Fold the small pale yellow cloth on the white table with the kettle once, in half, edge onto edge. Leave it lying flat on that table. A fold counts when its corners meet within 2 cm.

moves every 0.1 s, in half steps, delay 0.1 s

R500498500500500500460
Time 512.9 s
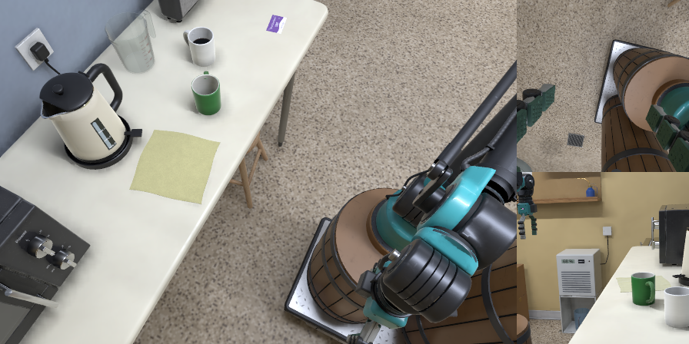C561 R551672277500600500543500590116

R492498505500504500460
R477500514500512500460
R456500528500518500500
R432498542500522500500
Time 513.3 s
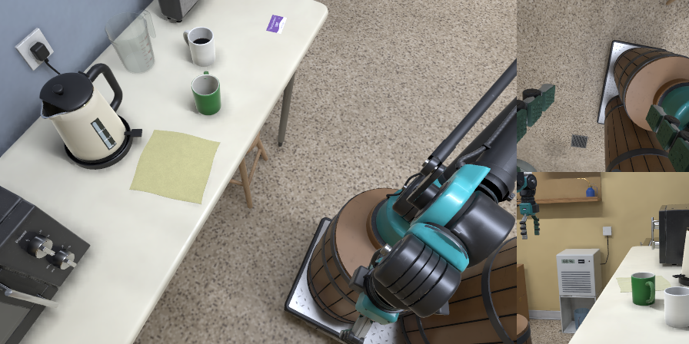C561 R548672279500600500548500587116

R416498549502524501460
R410500551502524501460
R409502553501524503460
R409500553502524504460
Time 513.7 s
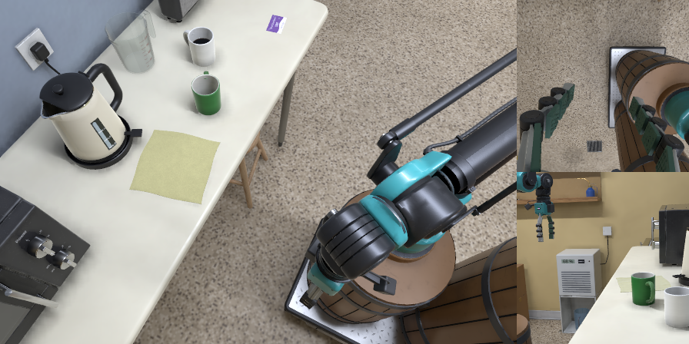C561 R530672290501600499563500578070

R409502556503526502460
R409504560502526501500
R409506560502524501500
R410506559503524502500
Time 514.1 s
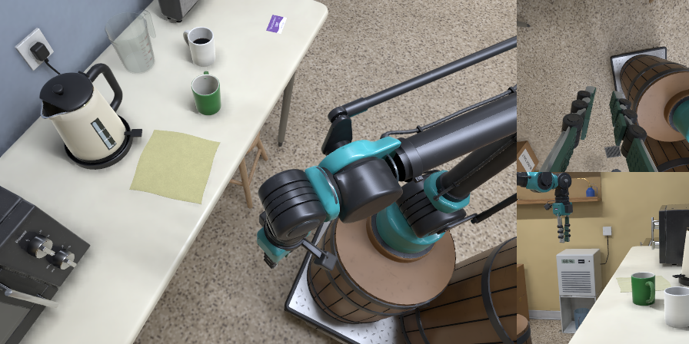C561 R510673302501600499577500564022

R410506554503526502500
R412508553502526504500
R410508554501524503500
R409508553502524501500
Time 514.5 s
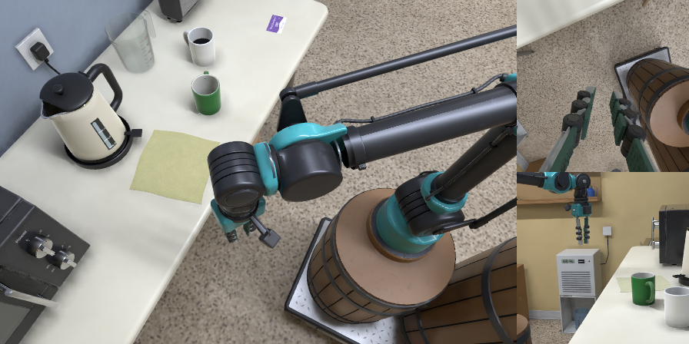C561 R490675314500600499587500549022

R409510553502524501500
R412512553503526502500
R412512555503526502500
R410514554501524503500
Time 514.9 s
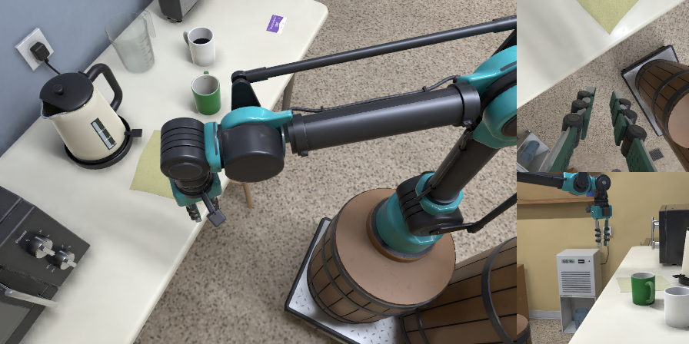C561 R470678326500600500595500532022

R410516551501524503500
R411518550502524501500
R411520550502526501500
R413522551501526503500
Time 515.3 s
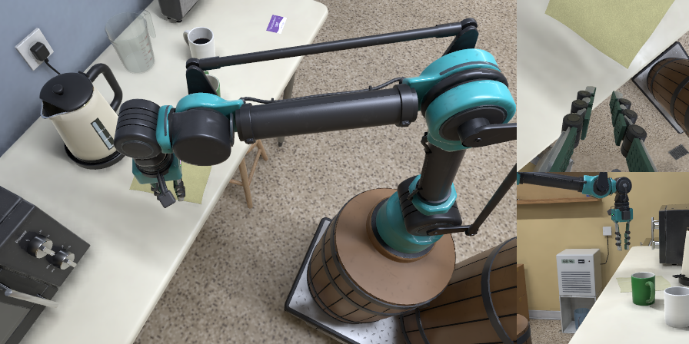C561 R451682337501600500599499514022

R416528553501524503500
R418536554502524501500
R426540548502524501500
R439536539501524503500
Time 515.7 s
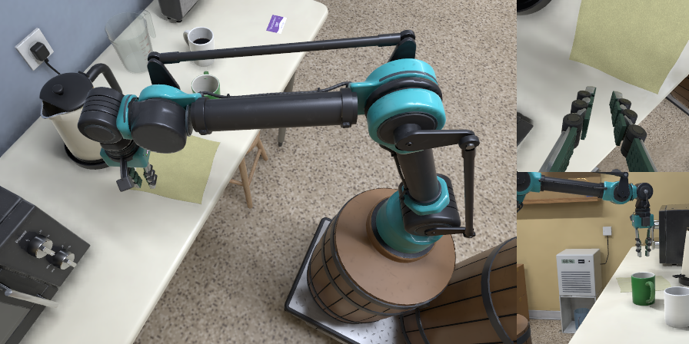C561 R432690349501600500600499495022

R457526527501522503500
R475520517500516500500
R489512510500508500500
hold
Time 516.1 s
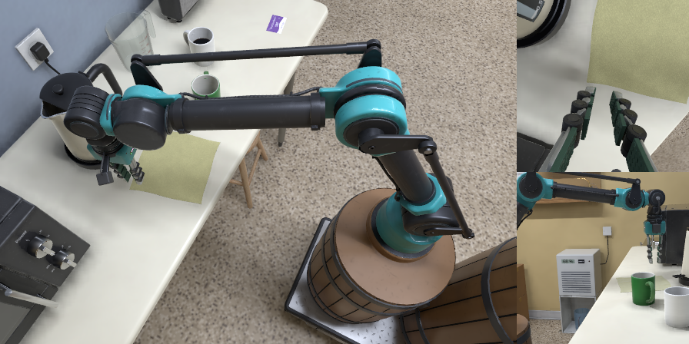C561 R423696354501600500598499481022

hold
hold
hold
hold
R503492499
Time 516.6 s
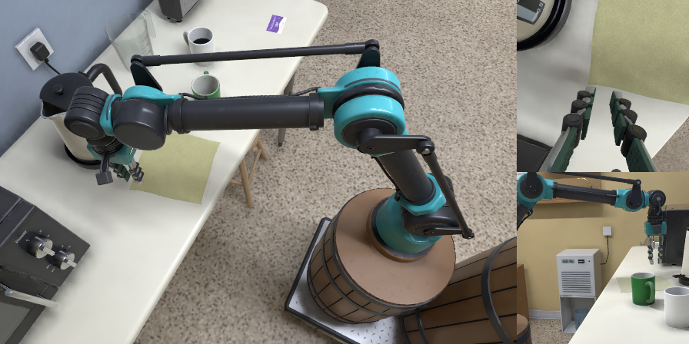C561 R423696354500600500598500481022

hold
hold
hold
R488526507
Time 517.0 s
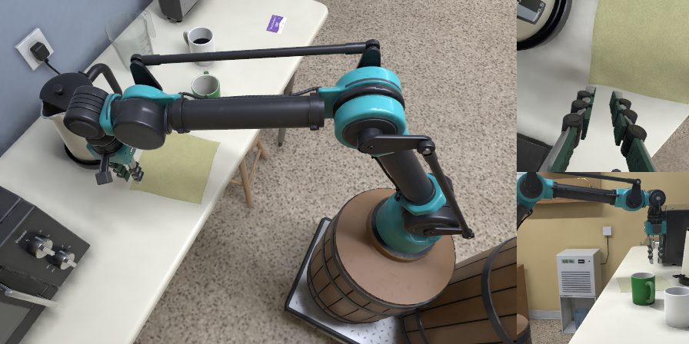C561 R423696354500600500598500481022

R478556512
R481562511
R492550505
R499536502
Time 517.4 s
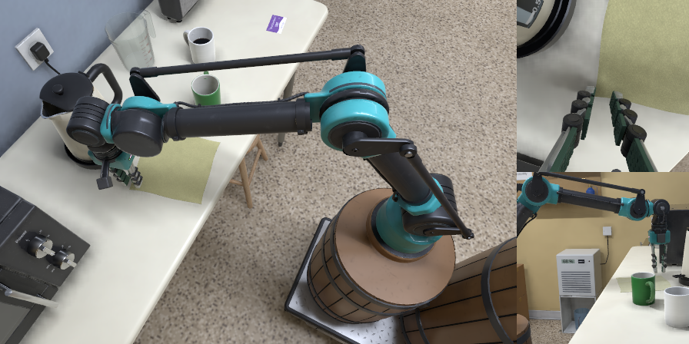C561 R419707356500600500598500481022

R503524499500500500494
R506510499
R504510500501500503490
R504510500
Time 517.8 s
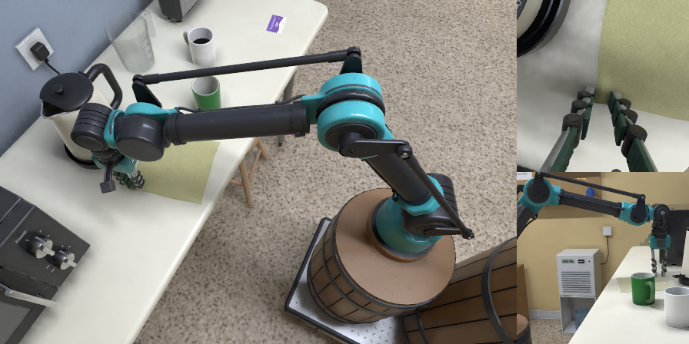C561 R420710356501600500598499481021

R506508499501500503491
R506508499
R506508499500500500495
R506508499
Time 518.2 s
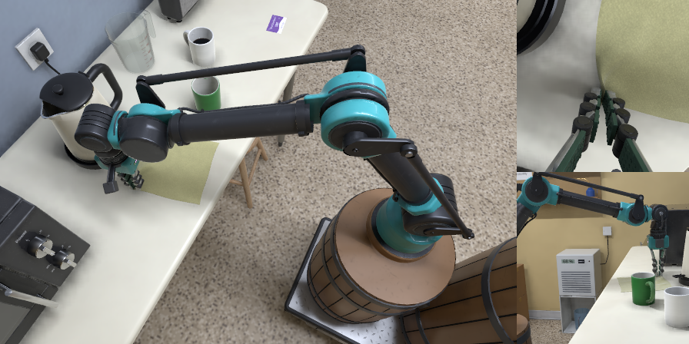C561 R421711356500600500598500481006

R506510499
R506510499501500503500
hold
hold
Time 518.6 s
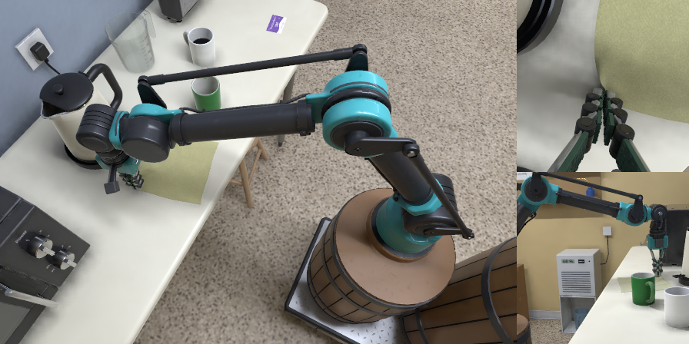C561 R421711356500600500598501481002

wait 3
R507488497
R510468495
R519450493501500506500
R528440494502500511500
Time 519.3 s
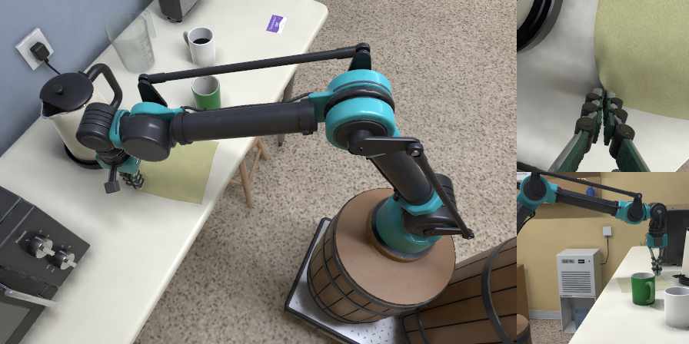C561 R422708355500600500598501481002

R538438493504500517500
R545440493503500518500
R552446493503500521500
R558454492505500522500
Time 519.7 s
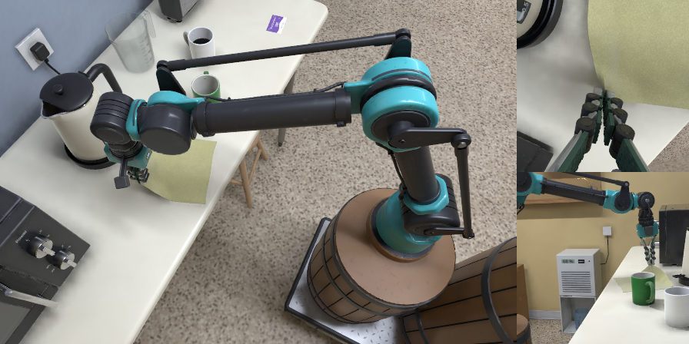C561 R429696354489599502597511481002

R561466490505500522500
R558478487503500521500
R536488492503500514500
R514494497
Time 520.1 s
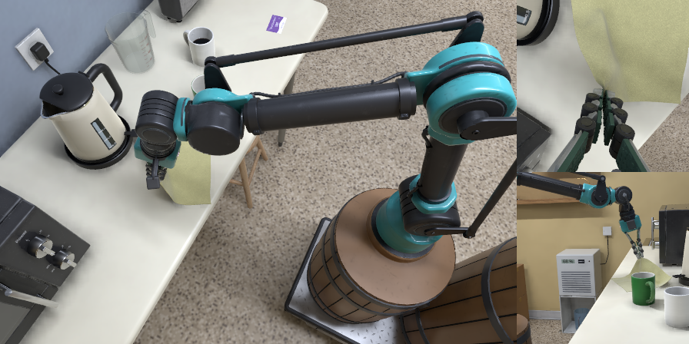C561 R442689352473596505594528481002

hold
hold
hold
R502498501
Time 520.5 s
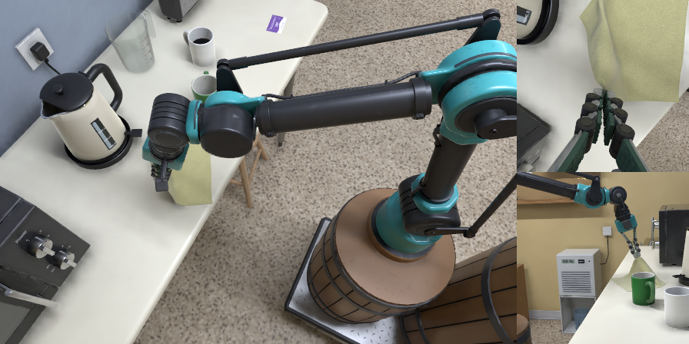C561 R443688351471595506594530481002

hold
hold
R500498500
hold
hold
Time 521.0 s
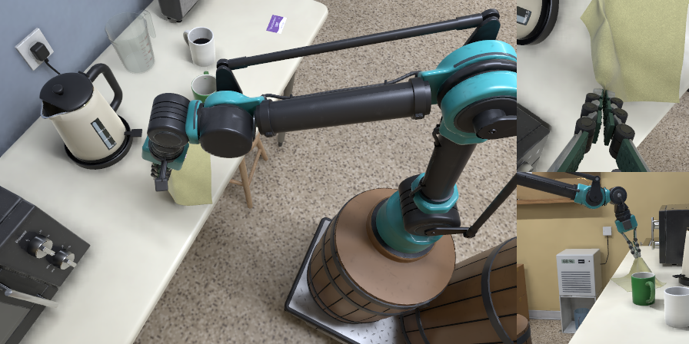C561 R443689351471596506594530481002

R531500496490498512500
R559506493482496524500
R576520489486496534500
R575538487493498536500
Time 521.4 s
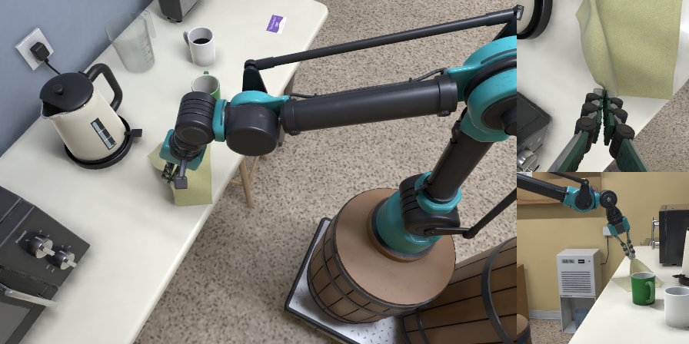C561 R451690350460592498590539480002

R572552484498500537500
R564558486498500537500
R550552489498500529500
R535542494498500522500
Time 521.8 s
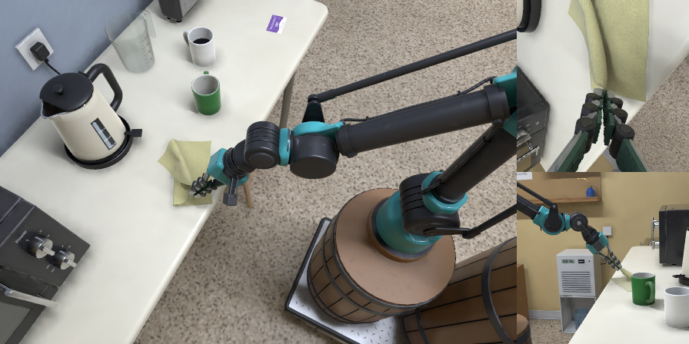C561 R465702347436577496576562479002

R520530494500500512500
R509518497501500503514
R504506498500500500509
R501496498498500499520
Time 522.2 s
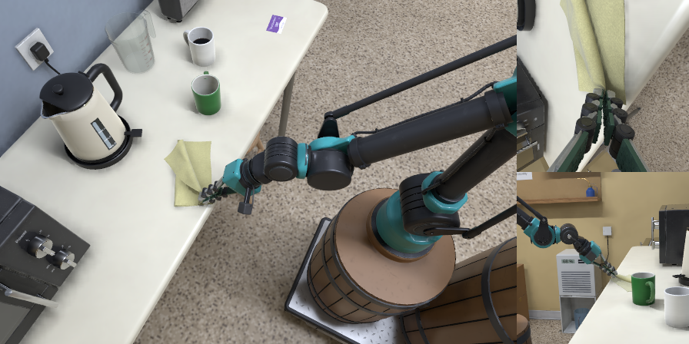C561 R469708347430571496571568479002

R500492500
R498492499
hold
R501496498
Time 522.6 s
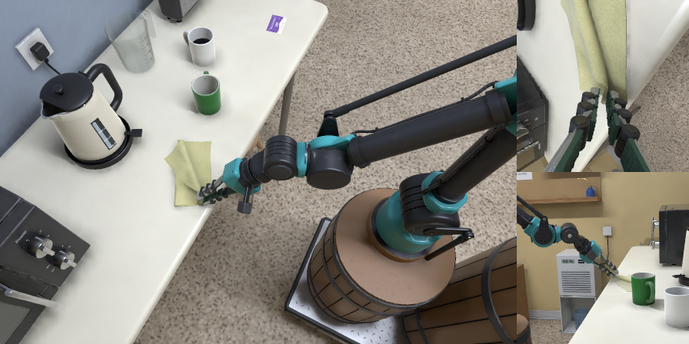C561 R469707346430572495571567479012

hold
hold
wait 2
R509484501
R516470505501500498504
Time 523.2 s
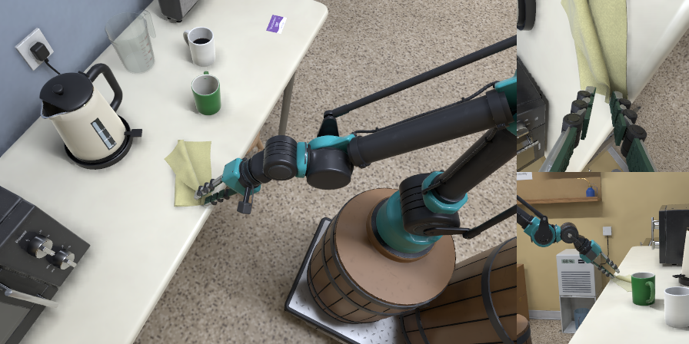C561 R469707346431572495571567479022

R510462521502500494500
R496460540501500487500
R479464565500500481500
R466474583502500478500
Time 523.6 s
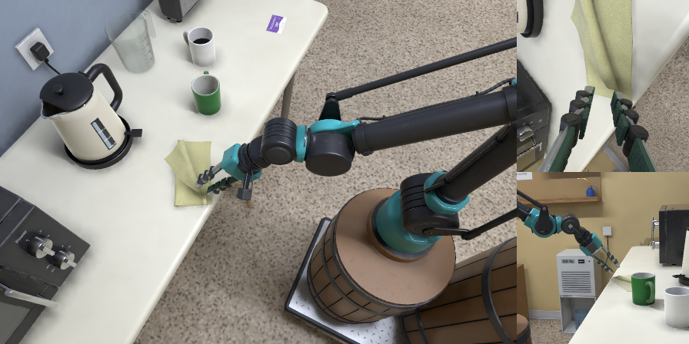C561 R469699353436577496576562479026

R455484588503500476500
R451492583502502475500
R452498574502502475500
R454502563502500478500
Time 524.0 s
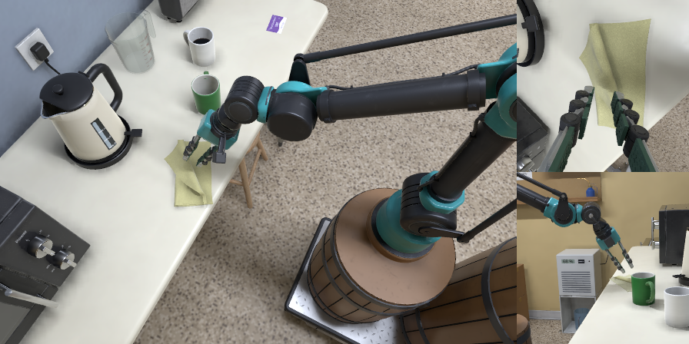C561 R460696371451587496586547480026

R464504546502500482500
R475504527503500488500
R490502512
R498500503501502498500
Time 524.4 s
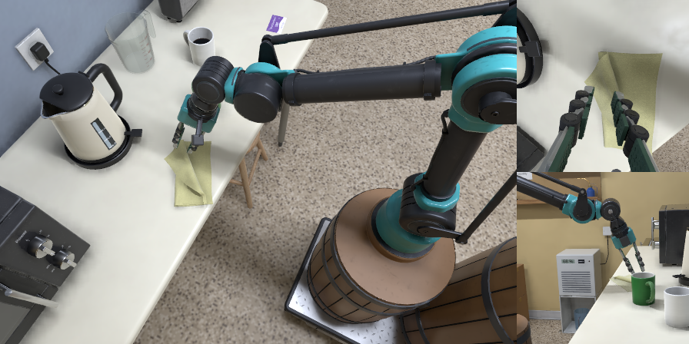C561 R453698380462593497591537481026

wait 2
R501496498
hold
R501496498
hold
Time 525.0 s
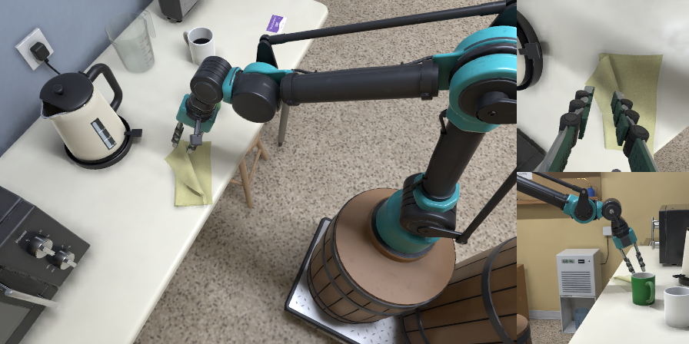C561 R452698380462593498591536480026

R501496498
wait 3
R488500497501494491500
R473504494505490482500
R456512491505486474500
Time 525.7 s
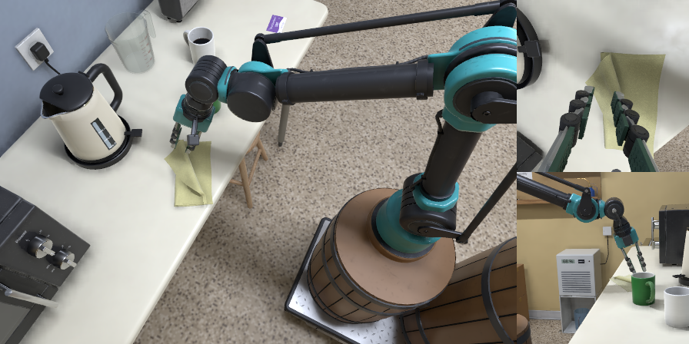C561 R450698379467594497593532483026

R447518490505484470500
R447526490506484468500
R458532492506484468500
R474530495505486474500
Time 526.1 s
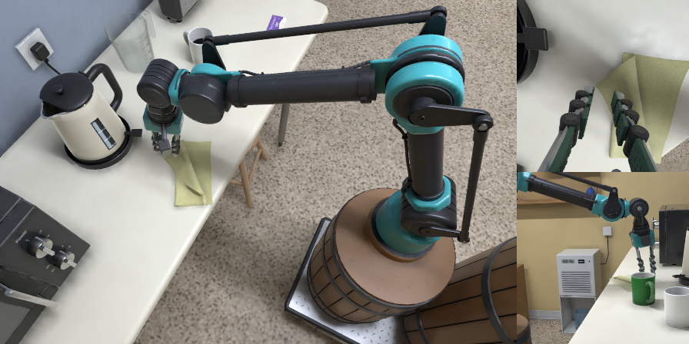C561 R440703377489599499599511495026

R491526499504492483500
R498520499501496491500
R501516498499498497493
R504508500
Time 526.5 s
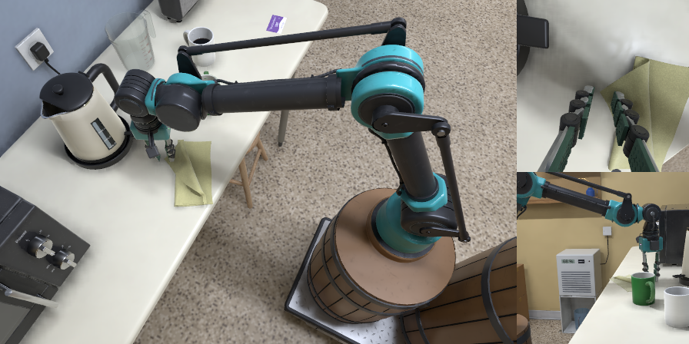C561 R437709377500600500600500501026

R507500500499500502487
R509498501
R509498501500500500485
R510498499
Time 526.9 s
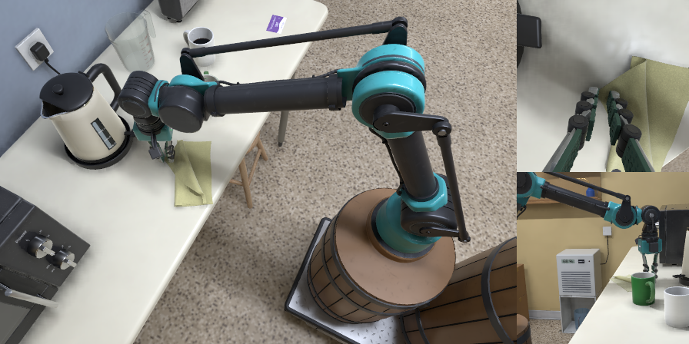C561 R438710377500600500600500501011

R510498499500500500493
R510498499
R509500501
hold
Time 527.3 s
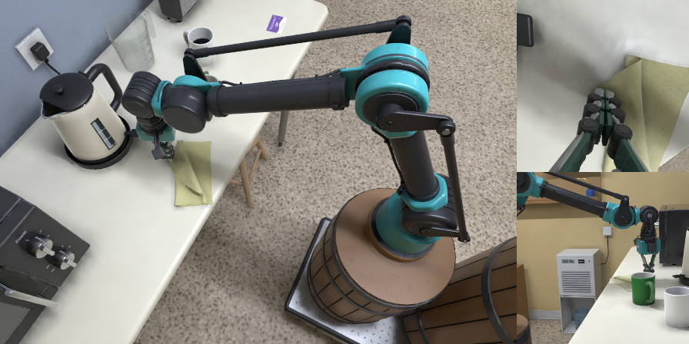C561 R440710377500600500600500501000

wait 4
R503498499
hold
hold
hold
R503488499
R502478501502500501528
R490476501
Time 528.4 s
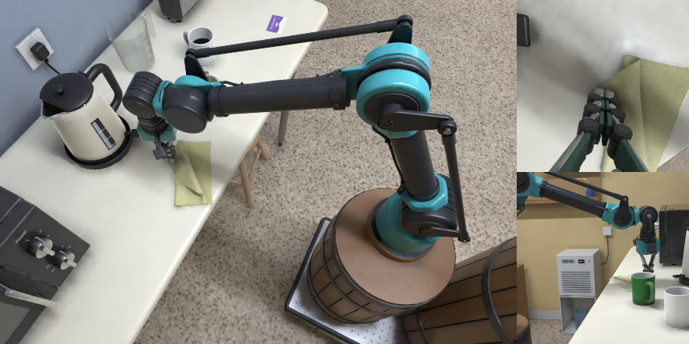C561 R440710377500600500600500501000

R478478500500500500500
R484486499
R496492500
hold
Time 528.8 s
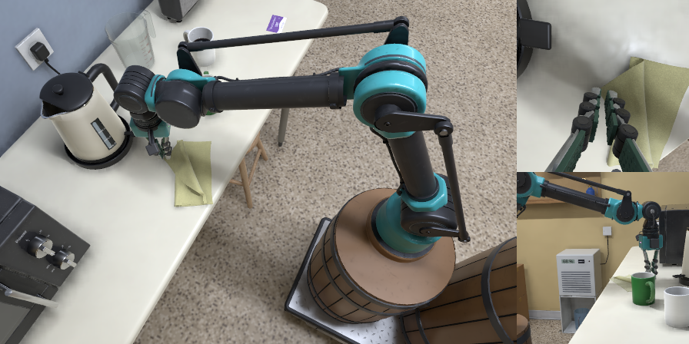C561 R437706378500600500600500501014

hold
hold
hold
R497506498500496500500
R492516497500492500500
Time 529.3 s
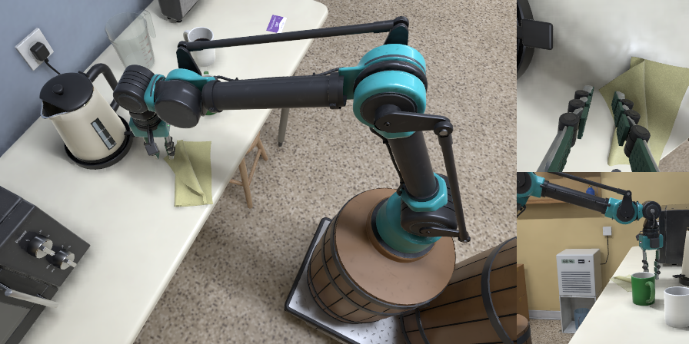C561 R437706378500600500600500501028

R494520498
R500518500500498500493
R506510499
R508504498500500500486
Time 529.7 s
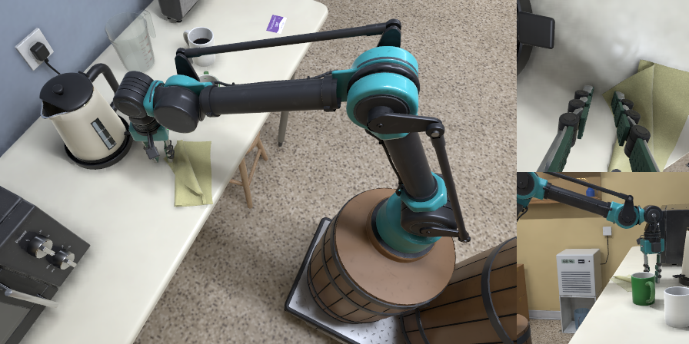C561 R436710377500600500600500505028

R510504499
R509506501501500503491
R509506501
R507506500
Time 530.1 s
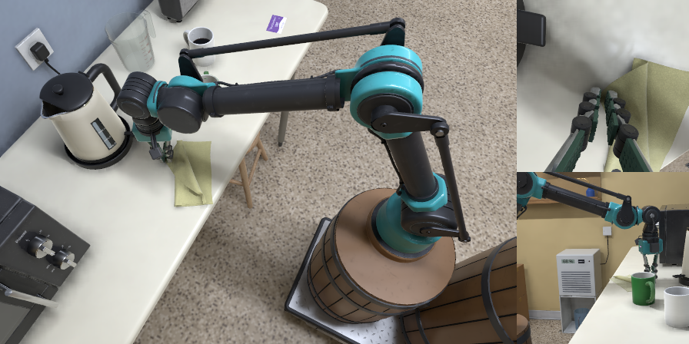C561 R438711377500600501600500505007

R509506501500500500495
R509506501
R507506500
hold
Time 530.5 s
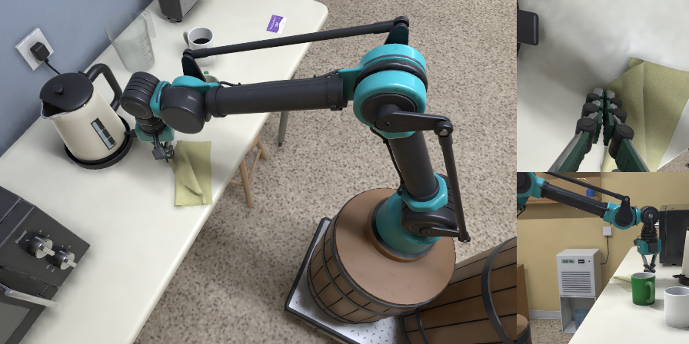C561 R439711377500600500600500505001

hold
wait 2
R503488499500498500500
R506470502499494502500
R511452505500488507500
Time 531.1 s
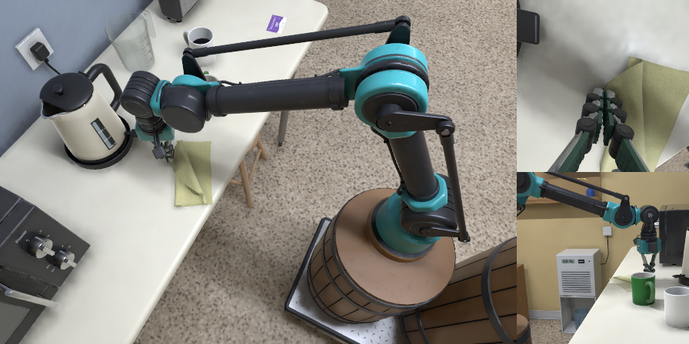C561 R439709377500600500600500506001

R518438509500482512500
R526434512497478515500
R531436515496476517500
R534446514495478518500
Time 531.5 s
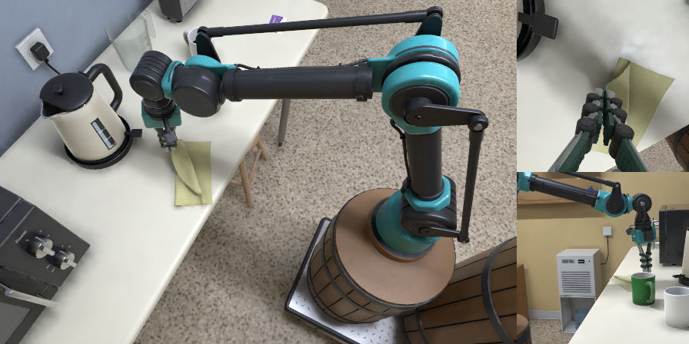C561 R444697380491600498598509520001

R532458516495478518500
R533470519495478518500
R530482517495482518500
R521490509495490511500
